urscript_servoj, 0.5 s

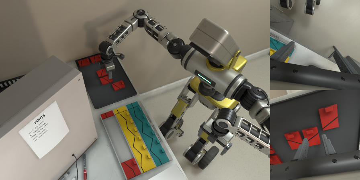R joints 57 99 -63 108 93 -83 29, 317 -490 71, 1 1 -100, 34 94 1, 38. L joints 102 60 -76 130 -70 104 -107, 309 209 197, 0 0 -100, 0 100 0, 110. Torso joints 296. Base. Camera 872 309 1176, -42 -44 -80, -72 69 1
servoj([1.0023, 1.7280, -1.1039, 1.8771, 1.6289, -1.4456, 0.5075]) # right
rq_move(168) # right
servoj([1.7769, 1.0430, -1.3291, 2.2675, -1.2140, 1.8172, -1.8590]) # left
rq_move(0) # left
set_torso([0.296])
set_base([0.000, 0.000, 0.0000])

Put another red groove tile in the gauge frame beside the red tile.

servoj([0.9643, 1.8431, -1.1860, 1.7249, 1.6986, -1.3443, 0.2356]) # right
set_base([0.000, 0.000, -0.0002])
